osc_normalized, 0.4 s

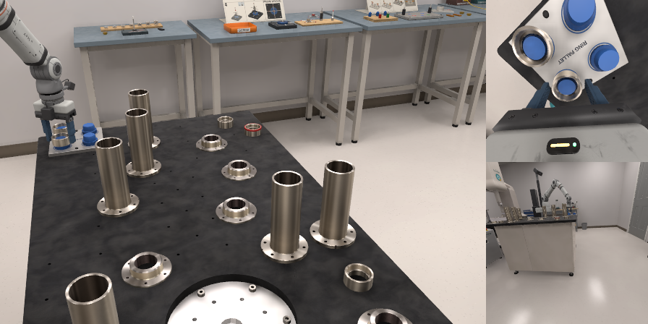R 547 -354 832, 0 0 -100, -58 -81 0, 69. Base. Camera -863 -377 1420, 81 -35 -46, -39 -92 -1

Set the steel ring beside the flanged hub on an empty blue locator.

[-0.017, 0.000, 0.117, -0.002, -0.008, -0.007, -0.26, 0.000, 0.000, 0.000]
